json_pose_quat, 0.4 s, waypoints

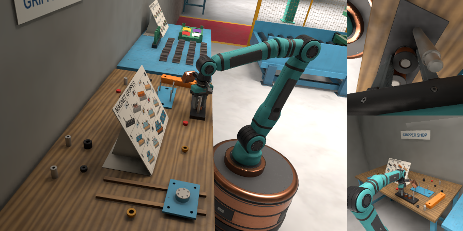R 437 85 38, 0 0 -100, 89 45 0, 41. Base. Camera 700 1367 745, -9 -85 -52, -99 4 11
{"arm": {"position": [0.437, 0.085, 0.038], "rotation": [0.000, -0.524, -0.852, 0.001], "gripper": 0.041}, "base": [0.000, 0.000, 0.000]}

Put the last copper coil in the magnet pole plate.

{"arm": {"position": [0.437, 0.085, 0.037], "gripper": 0.078}}
